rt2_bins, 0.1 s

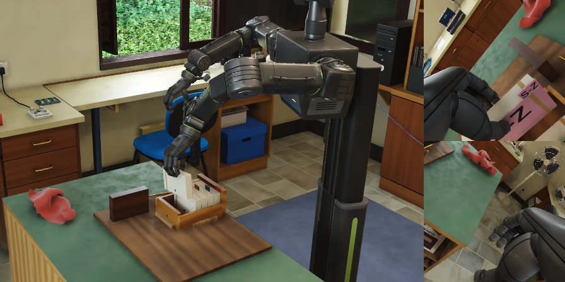R 408 -404 1084, -1 0 -100, 97 26 -1, 42, tips 13 12 105, 18 66 105, 3 67 105, -10 67 102, -23 68 92. L 507 79 1053, -9 9 -99, -94 -32 5, 19, tips 13 -23 104, 17 -55 106, 3 -54 105, -11 -53 102, -23 -51 91. Base. Camera 823 1683 1835, -24 -89 -38, -97 25 3

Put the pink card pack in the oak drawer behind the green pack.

0 128 128 128 128 128 128 123 128 128 128 128 128 128 128 128 128 128 128 128 128 128 128 128 128 124 128 128 128 242 128 128 128 128 128 128 128 128 128 128 128 128 128 128 128 128 128 128
